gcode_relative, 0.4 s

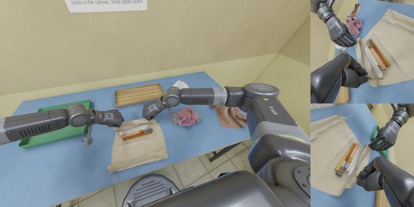R 433 -92 75, 27 0 -96, 3 100 1, 0, tips 15 39 125, 21 50 126, 4 49 126, -13 47 122, -27 49 109. L 435 89 76, 27 0 -96, -4 100 -1, 0, tips 14 -37 126, 22 -48 125, 4 -49 126, -12 -47 122, -28 -49 109. Base. Camera 84 -22 599, 64 -19 -74, -27 -96 1

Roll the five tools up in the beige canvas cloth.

T1 G91 G1 X-18.6 Y-2.5 Z-2.7 A0.0 B-3.9 C0.0 S0.0
T2 G91 G1 X-19.5 Y2.7 Z-2.6 A-0.1 B-3.6 C0.0 S0.0
